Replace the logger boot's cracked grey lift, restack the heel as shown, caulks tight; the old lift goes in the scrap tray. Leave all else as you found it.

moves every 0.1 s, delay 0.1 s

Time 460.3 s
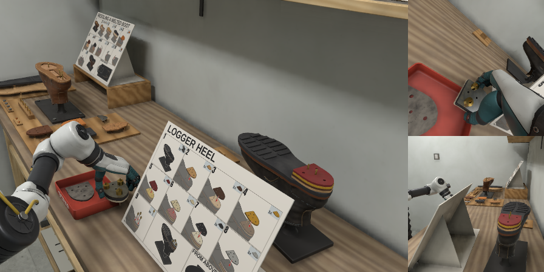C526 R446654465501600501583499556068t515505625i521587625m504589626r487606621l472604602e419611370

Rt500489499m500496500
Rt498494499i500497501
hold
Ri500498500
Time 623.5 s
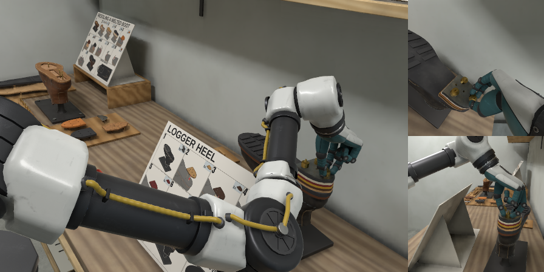C526 R576606423500600500583500556010t515534624i524559625m506559625r490541557l479540552e520586342

R499499500499553500500r500502499l500501500
R499499500499552500500
R498499499499548500500
R498498499499540500500
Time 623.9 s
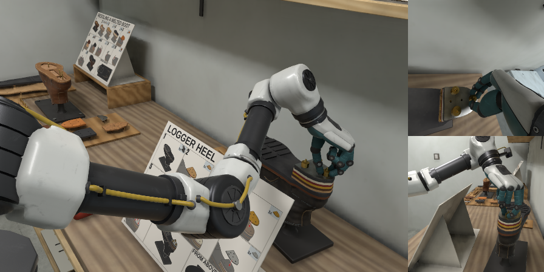C526 R576606423500600501599500485010t514533624i523558625m506558625r490543556l478542551e507588366

R498498499499525500500
R498498499499510500500
hold
hold
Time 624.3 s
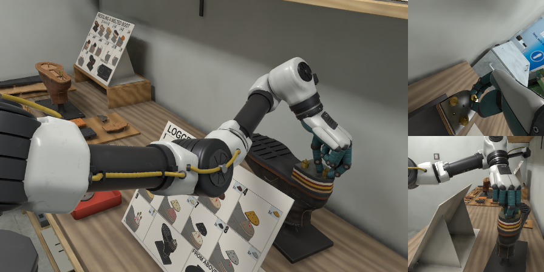C526 R576606423500600500586500449010t514534624i523558625m506558625r490543556l478542551e502580377

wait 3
R499499499
hold
hold
R499499499500487500500t502508498i499497499m500498499
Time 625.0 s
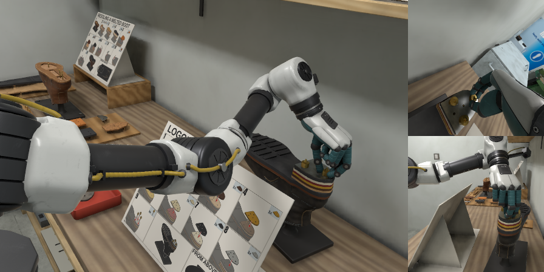C526 R576606423500600500586500449010t514534624i524559625m506558625r490543556l478542551e502580378

R499499499500471500500t500501500i500499500m500499500
R500499498500457500500t500498500i500502500m500502500
R500499498500450500500t500495500i500505500m500505500
R499499499500446500500r500499501l500500501
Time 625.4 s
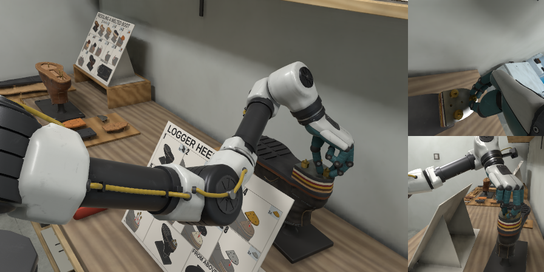C526 R576607423500600500599500489012t514532624i524560625m505559625r490543555l478542551e506587368

R498499499500445501500r500499503l501499502
R498499499500443501500m500502500r500498505l501498504
R497498499500444501500i500501500r500499505l501499504
R497498500501449500500m501501500r500499505l501499504
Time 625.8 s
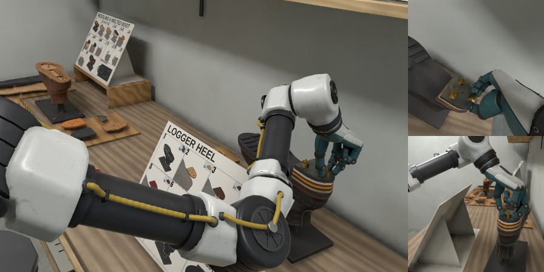C526 R576607423500600499579501562020t515529624i523564625m505564625r491541559l478540554e519587344

R498498500501454500500r500499504l501499503
R498498500501457501500r500499503l501499503
R499498500501459501500r499500502
R499498500501460500500r499500502
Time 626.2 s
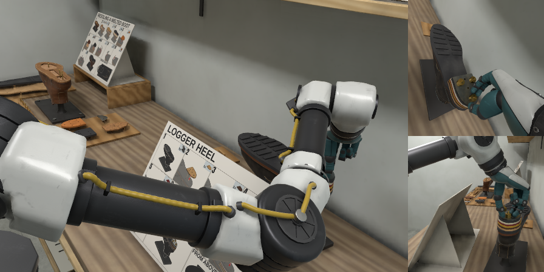C526 R576607423500600499526501597021t515528624i523565625m506564625r491540564l479539558e526577335

R499498500501463500500l500500501
R498498500500468500500r500500501
R497498499500474500500
R496498499500483500500
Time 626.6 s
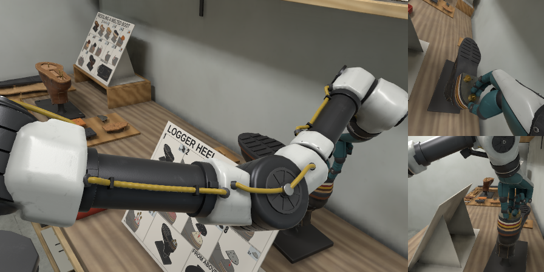C526 R577607423500600500477500597021t515528624i523565625m506564625r490540566l479539560e524573349

hold
hold
hold
hold
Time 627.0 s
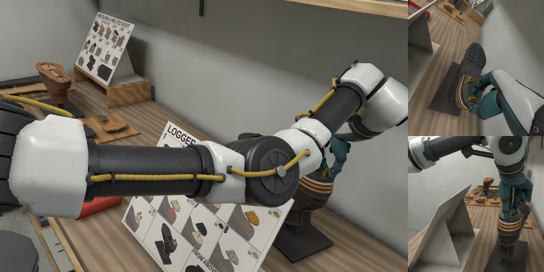C526 R576607424499600500467500595021t515528624i523564625m506564625r490540566l479539560e522569357

hold
hold
R497498498
hold
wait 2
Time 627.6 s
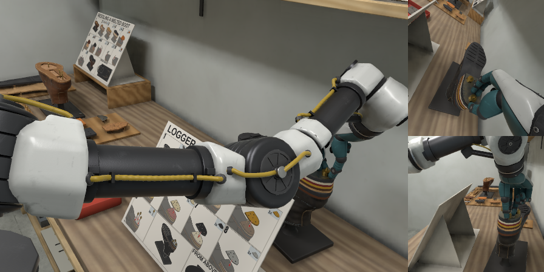C526 R576607423500600500468500595021t515528624i523565625m506564625r490540566l478539560e522569356

R497498498500501500500t500505500i500496500m500496500
R497497498500502500500
R497497498500503499500t500505500i500496500m500496500
R497498498500503499500t501500500i500496500m500496500
R498498498500504500500t501503499i500499500m499500500
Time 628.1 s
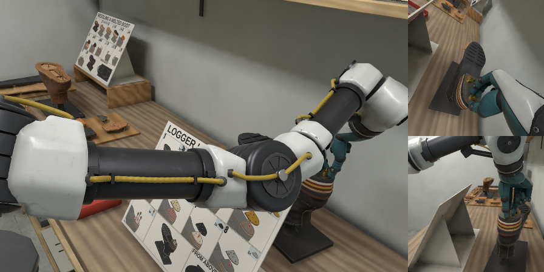C526 R576606423500600500470500595014t515532625i523561625m506561625r490540566l479539560e523570355

R498498498500508500500t501508498i500498499m500499499r500500498l500500499
R499498498500517500500t501513496i499496498m500497498r500500497l501500497
R498498498500527500500t501511497
R498498498501535500500i499495499m500496499r500500497l501500497
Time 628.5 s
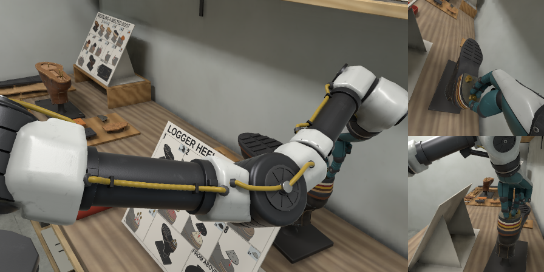C526 R576607423500600499482501598011t515534624i524560625m506560624r490540565l479539559e524573348

R497498499501538500500r500500497l501500497
R497498499501540500500t502511497i499493498m500495498
R498498500500543500500r500500497l500500498
R498498500500544500500l500500498
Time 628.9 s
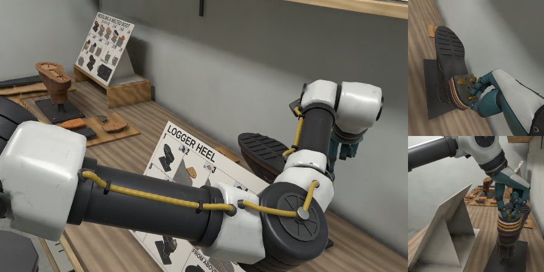C526 R576607423500600500534500594010t514535624i524560625m506560625r490540561l479539555e527576334

R498498500500547500500r500501497l500500498
R499498500500550500500
R499498500500553500500m499495498r500501498l500501498
R499498500500553500500
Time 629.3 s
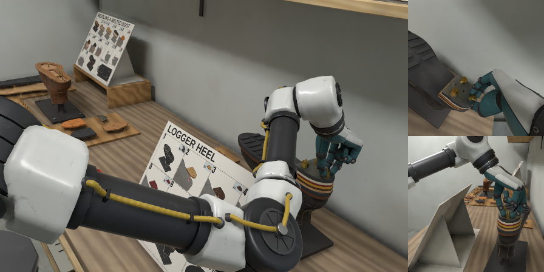C526 R576606423500600500584500554010t514534624i524560625m507559624r490541558l479539553e520586342

R498498500499553500500
R498498499499552500500t503512496i499495498m500497499r499501499l500501499
R498498499499547500500
R498498499499538500500
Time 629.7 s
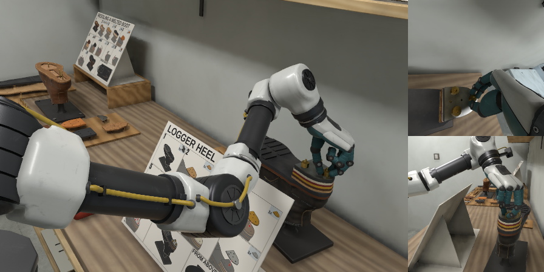C526 R576606423500600501598500483010t514534624i524559625m506558624r490541557l479541551e507588366

R498498499499524500500r500502499l500501500
R498498499499510500500
hold
hold
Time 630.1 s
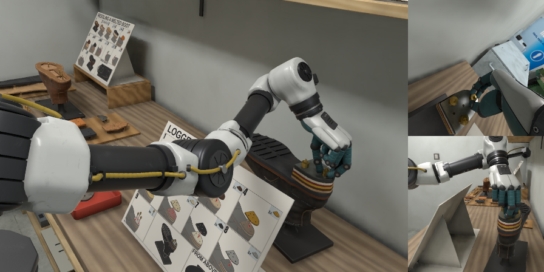C526 R576607423500600500586500448010t514534624i524559625m506559624r490543556l478542551e502580377

hold
hold
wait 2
R499498498500486500500t502509498i499496499
R499498499500471500500t501504499i500498499m500499499
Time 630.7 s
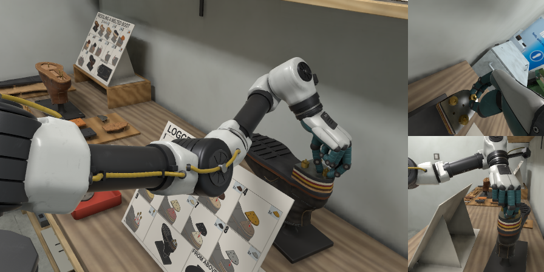C526 R576607423500600500586500449010t515534624i524560625m506559625r490543556l478542551e502580378

R500498498500457500500t500499500i500501500m500501500
R500498499500450500500t499497500i500503500m500504500
R500498499500446500500t499497500i500503500
R499498499500444501500m500503500r500500501
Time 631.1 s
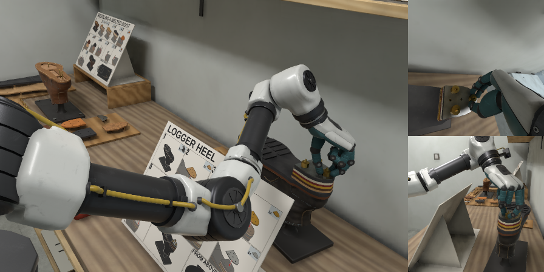C526 R576607423500600499600500508015t515531624i524562625m506561624r490543555l478542551e509590362

R498498499500444501500t500499500r500499502l500499502
R497498499501445501500t500499500m500502501r500498505l501499504
R497498500501449501500i500501501r500497506l501499504
R498498500501454501500t500499500r500498506l501499504
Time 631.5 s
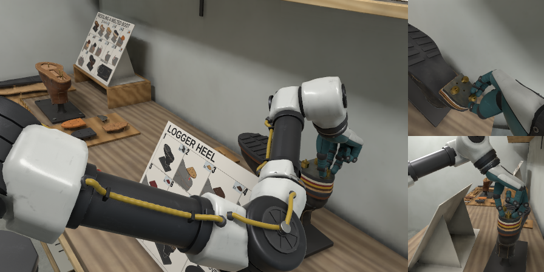C526 R576607423500600499566501575018t515530624i524563625m506563625r490542559l478541554e522584339

R499497500501457501500m500501500r500499505l501499504
R499498499501458501500
R499498499501459500500r500500502l501499503
R498498500501463500500
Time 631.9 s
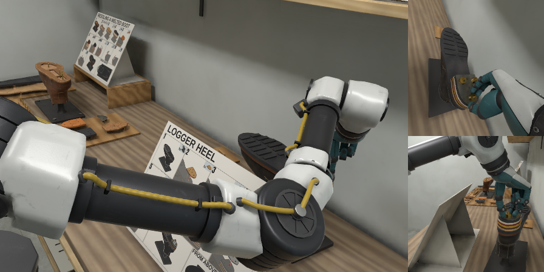C526 R576606423500600499512501599020t515529624i524564626m506565625r490540565l479540558e526576337

R498498500501468500500
R497498499500474500500
R496498499500484500500
hold
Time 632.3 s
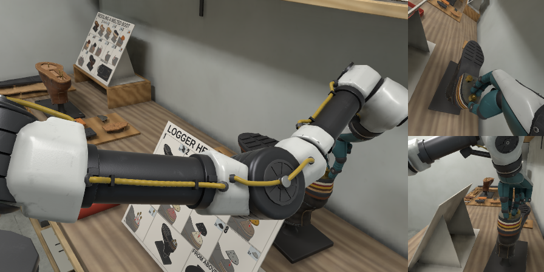C526 R576606423500600500470500595020t515529624i524564626m506565625r490540566l479539560e523571353

hold
hold
Rt500505500i499493499m500495500
R498498498500502499500
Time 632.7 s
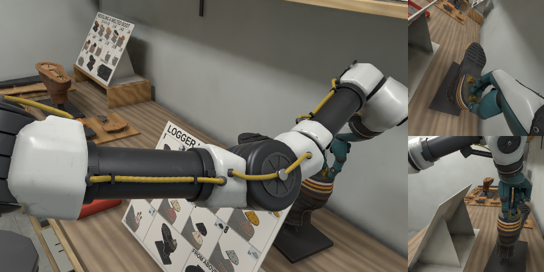C526 R576606423500600500468500595020t515529624i524564626m506565625r490540566l479539560e522569355

Ri500494500m500495500
R498498498500503500500t500501500i500499500m501500500
R498498498500505500500t501508498i499497499m500498499r500500499l500500499
R499498498500509500500t502515495i498493497m500494497r500500497l500500497
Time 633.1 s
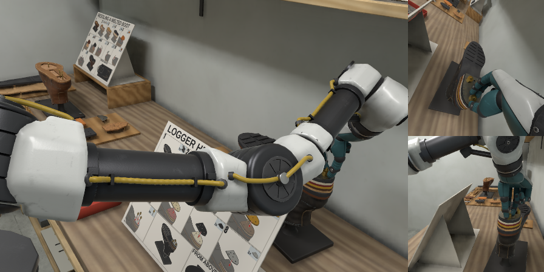C526 R576606423500600500471500596013t515532625i524559626m507561625r490540566l479539560e523570354

R499498498500518500500t502514495
R499498498500528500500t502514496i499492498m499494498r500500497l501500497
R498498498500535499500t501515495i499491497m499493497r500500497l501501498
R498498499500539499500t502517494i498490496m499492497l501501498
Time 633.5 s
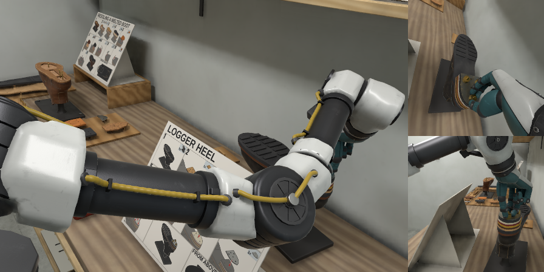C526 R576606423500600499500501600010t515534624i524559626m506559625r490540562l479539556e525575344

R498498499501541500500t502518493i497489495m500491496r500500497l500500498
R498498500501543500500i497489496l500500498
R498498500500544500500r500501497l500500498
R498498500500547500500t503518494l500501498
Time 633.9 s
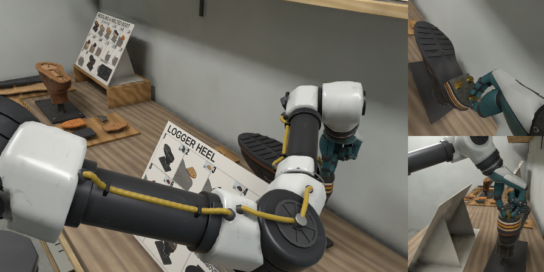C526 R576607423500600500555500583009t514535624i524559625m506559625r490540559l479540554e526578333

R499498499500551500500t503515495i498490497m500493497
R499498499500553500500t503517494i498490496m500492497r499501498l500501499
R499498499499553500500t504519493l500501499
R499498499499553499500i498490496r500501499
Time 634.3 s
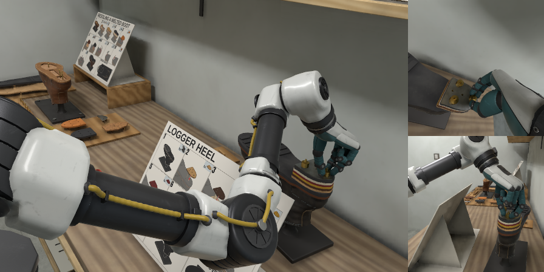C526 R576606423499600501596500527009t513534624i524558625m507559625r490541557l479541552e516589349

R499498498499553499500r500502499
R498498497499546499500
R498497497499537500500t509519493i498492497m499490495
R498497497499521500500
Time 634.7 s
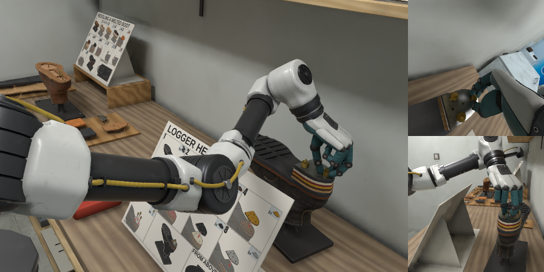C526 R576607424500600500592500460008t510535623i524557625m507560625r490543556l478542551e504585372

Rt511518494
R498497496500502499500
hold
Rt512518494i497491497
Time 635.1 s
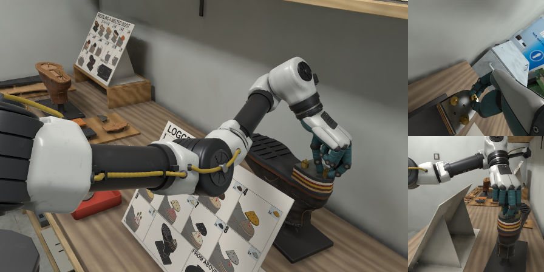C526 R576607424500600500585500448008t511535623i525557625m507560625r490543556l478542551e502580378

hold
R499497497500492500500t506509498i498495499m499494498
R499497496500479500500t499500500i500500499m500499500
R499498496500464500500t499498500i500502500m500502500
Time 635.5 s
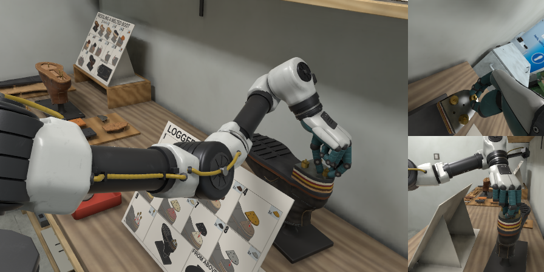C526 R576606424500600500589500454009t511535624i525557625m506560625r490543556l478542551e502581377

R500499497500453500500t499496499i500504499m501504499
R500498498500446500500m500505500
R499497499500444500500m500503500
R498497500500443500500t501499500i500502500r500499501l500500501
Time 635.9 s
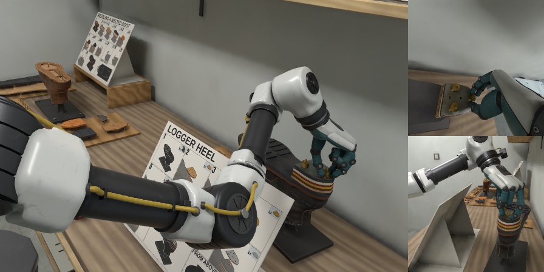C526 R576607422500600499599500517017t510531623i525561625m507565625r490543556l478542551e510590358

R497497501500443501500t503499501i500502501r500498504
R496497501501445501500i499502501r500499504l501497503
R496497500501450501500t503499501r500499505l501498506
R497498500501455500500i499501500r500499506l501498506
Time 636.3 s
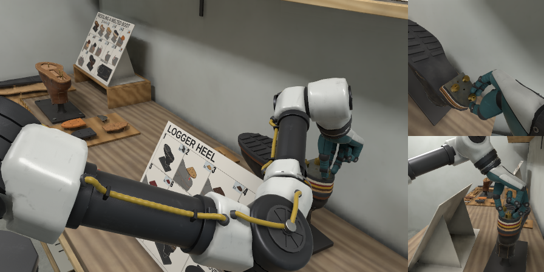C526 R576607422500600499560501580019t513530624i524564625m507565625r490541560l478540553e523582337

R497498501501457500500
R498498501501457500500t501500500r500500503l501500502
R498498501501460500500
R498498501501465500500r500500501l500500501
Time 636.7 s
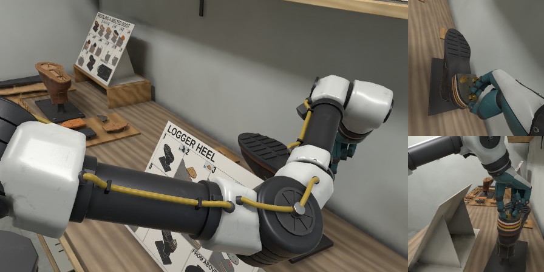C526 R576607422500600499505501600020t514529624i523565625m507565625r490540565l479539559e526575338

R498498500500470500500
R496498499500478500500
R495498499500489500500
hold
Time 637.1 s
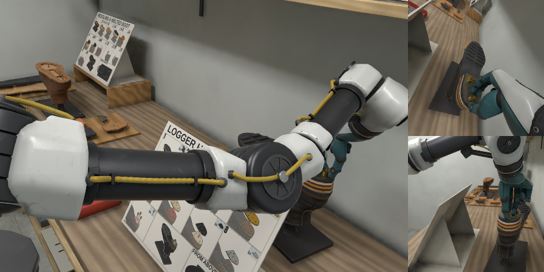C526 R576607423500600500468500595020t515529624i523564625m507565625r490540566l478539560e523570355

hold
Ri500499500m500499500
R499498498t500504500i500495500m500495500
hold
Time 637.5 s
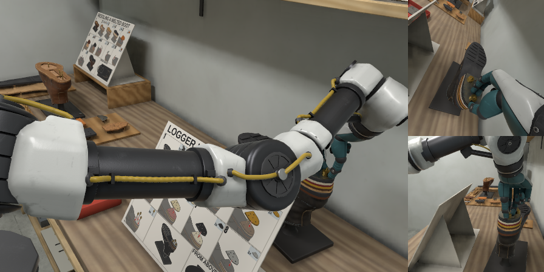C526 R576607423500600500468500595020t515529624i523564625m507564625r490540566l478539560e522569356

Rt500504500i500495500m500495500
R497498498500501500500t500504500i500496500m500496500
Rt500504500
R498498498500502500500t501504499i500497499
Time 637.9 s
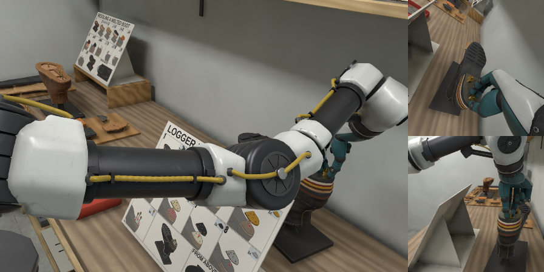C526 R576607423500600499469500595010t515533624i524559626m507559625r490540566l478539560e522569356

R498498498500503499500t501512497i499493498m499494498r500500498l501501498
R498498498500505499500t501513496i499493498m499493497r500500497
R497498498500507500500t501512496l501500497
R498498498500511500500m500493497r500500497l500500498
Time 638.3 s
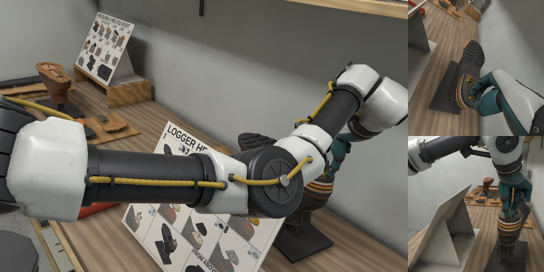C526 R576607423500600499473501596006t514536624i524556625m506558626r490540564l479540558e523571353

R498498498500518500500t502510497r500500497l500500498
R498498498500525500500t503510497i499495498m500493497l500500498
R498498498500532500500r500500497l500501498
R498498498501537500500t502509497l500501498
